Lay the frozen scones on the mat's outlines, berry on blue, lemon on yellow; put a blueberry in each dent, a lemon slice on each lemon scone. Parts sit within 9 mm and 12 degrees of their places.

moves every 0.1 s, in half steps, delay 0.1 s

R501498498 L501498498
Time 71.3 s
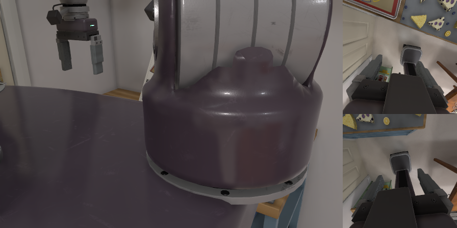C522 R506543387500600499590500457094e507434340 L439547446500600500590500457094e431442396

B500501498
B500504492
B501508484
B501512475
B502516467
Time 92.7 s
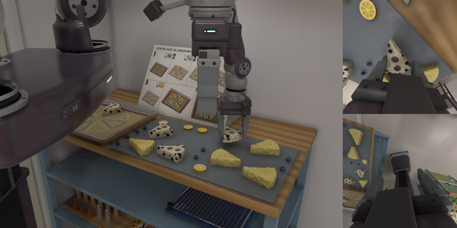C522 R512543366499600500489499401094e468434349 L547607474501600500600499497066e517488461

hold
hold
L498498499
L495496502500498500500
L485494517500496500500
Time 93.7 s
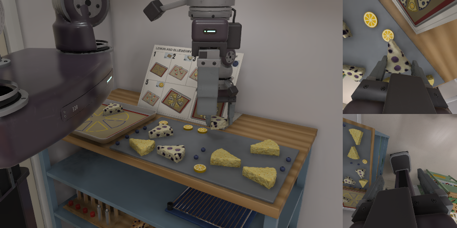C522 R512543366499600500489500401094e468434349 L534604493501600500599499511066e507484474

L396492583502480501500
L390492578502480501500
L385496569501482503500
L380498565501482503500
L376500556500482500500
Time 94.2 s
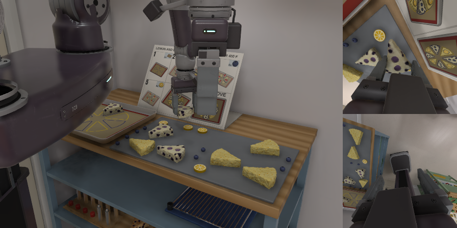C522 R512543366499600500489500401094e468434349 L504603514501600500596500529066e488482492

L373502548500484500500
L370502540501484503500
L368504530501482503500
L365506518501482503500
L367508510501482503500
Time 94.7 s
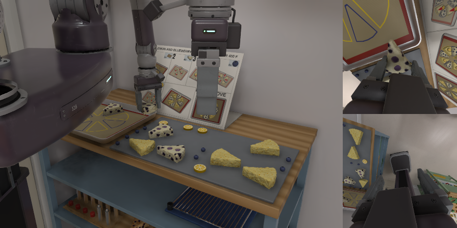C522 R512543366499600500489500401094e468434349 L468605525501600500590499544066e462482502

L377508501501482503500
L394508494501484503500
L423506490500488500500
L452504490500492500500
L477502493
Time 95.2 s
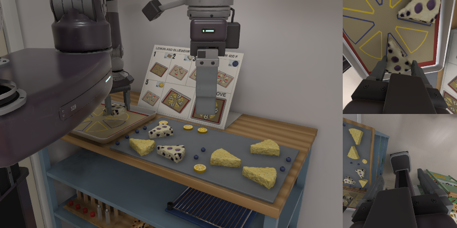C522 R512543366499600500489500401094e468434349 L443607525501600500583499556066e443483504

hold
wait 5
L501498498
hold
hold
hold
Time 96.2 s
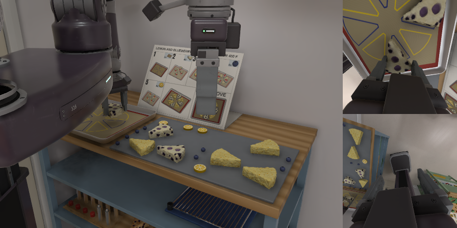C522 R512543366499600500489499401094e468434349 L443607524500600500583500556066e443483504

L501518498
L501538498
L500538500
Re500502500 L500528500e502528514
L501518498
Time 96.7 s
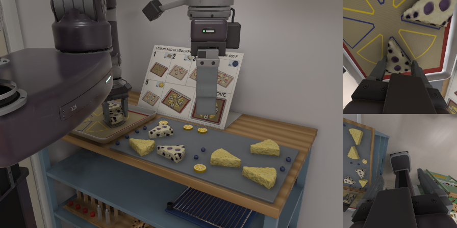C522 R512543366499600500489499401094e468435349 L443615525500600500583500556066e443491506

L499510497502500501514
L499502497500500500511
hold
hold
hold
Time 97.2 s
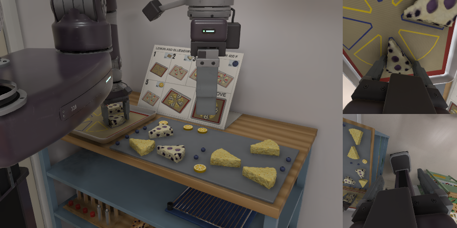C522 R512543366499600500489500401094e468435349 L443617524500600500583500556077e443492507

hold
L499476497
L504452495502502501500
L527446491502516501500
L554452484500534500500
L576468474497548501500
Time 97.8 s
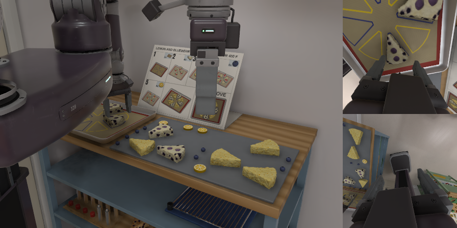C522 R512543366499600500489499401094e468435349 L449606523500600501590499545077e448482504

L591486463497556501500
L597494455500558500500
L596496448501558498507
L593500440498560499500
L589502434498558499500
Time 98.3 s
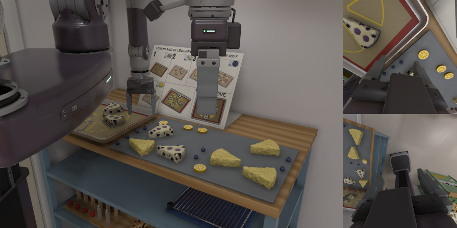C522 R512543366499600500489499401094e468435349 L475605510499600500600501491077e471479499

L580504434500554500500
Re500498500 L565506438500546500500e563508457
Re504500502 L544506450500534500500e542508463
L525504466501522498500
L509502480501510498500
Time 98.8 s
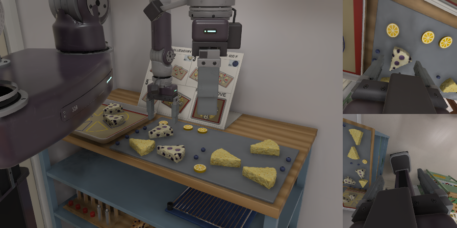C522 R512543366499600500489499401094e468434349 L491606497500600500589500455084e485480488

hold
hold
hold
hold
hold
L499520497500502500500
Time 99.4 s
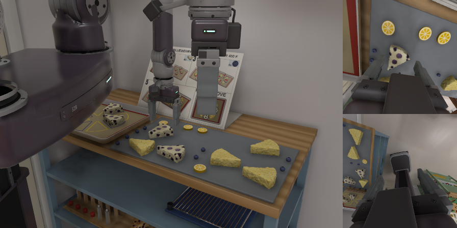C522 R512543366499600500489500401094e468434349 L491606496500600500589500454084e486480488

Re500498500 L499540497500504500500e499542497
Re504500502 L497540496e496542494
Re504500502 L499528497e497530496
L499516497
L498508499
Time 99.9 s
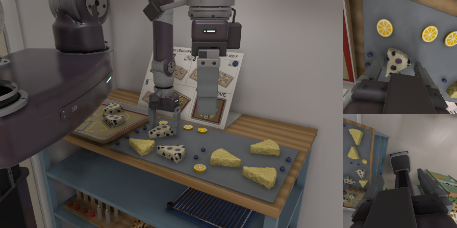C522 R512543366499600500489499401094e468434349 L491615496500600500588500453084e486489488

hold
hold
L496498498500500500473
hold
L499498497
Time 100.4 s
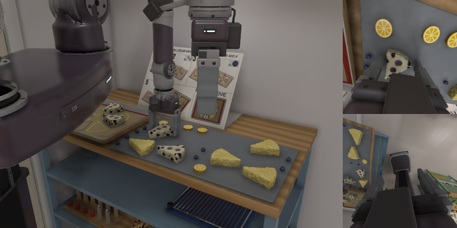C522 R512543366499600500489500401094e468434349 L491616496500600500588500453066e486490488

hold
L499494497
L498482499
L498466499
L498454499
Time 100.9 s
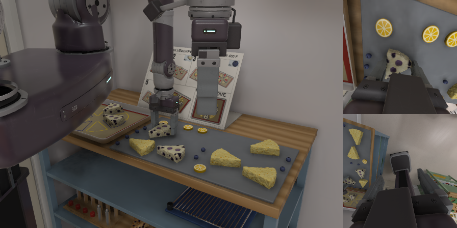C522 R512543366499600500489499401094e468434349 L491613496500600500588500453066e486486488

Re500502500 L497452496e502454501
L497468496e501470503
Le499494502
hold
hold
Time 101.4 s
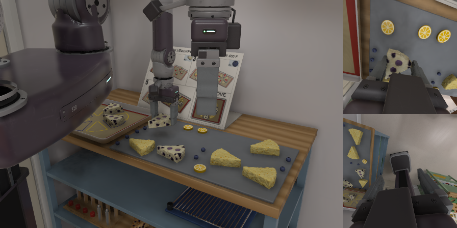C522 R512543366499600500489499401094e468434349 L491606496500600500588500453066e485480488

L489496515500492500500
L476494533500482500500
Re500498500 L459492554500470500500e452502521
L444490571500460500500
L426490580500452500500
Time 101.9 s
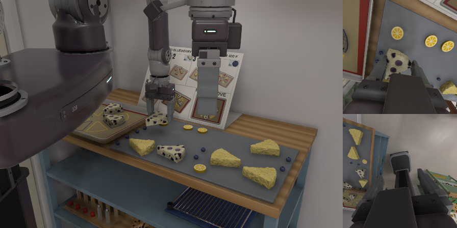C522 R512543366499600500489500401094e468434349 L485605505500600500595500469066e476480493

L415492586502448501500
L409492583502448501500
L404492576502446501500
L399492572501446503500
L397494566501446503500
